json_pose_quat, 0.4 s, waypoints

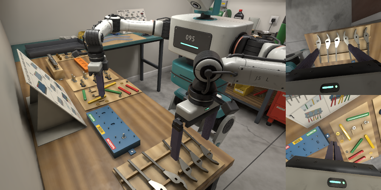R 505 -187 90, -1 0 -100, -61 -79 1, 4. L 420 288 108, -1 0 -100, 100 -1 -1, 128. Base. Camera 763 508 521, -50 -69 -53, -81 58 1
{"right": {"position": [0.505, -0.187, 0.090], "rotation": [0.002, 0.947, -0.321, -0.002], "gripper": 0.004}, "left": {"position": [0.420, 0.288, 0.108], "rotation": [0.003, -0.709, -0.705, 0.001], "gripper": 0.128}, "base": [0.000, 0.000, 0.000]}

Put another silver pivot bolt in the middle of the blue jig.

{"right": {"position": [0.526, -0.086, 0.089], "rotation": [0.000, 0.997, -0.079, 0.002], "gripper": 0.000}, "left": {"position": [0.421, 0.288, 0.108], "rotation": [0.000, -0.709, -0.705, 0.000]}}
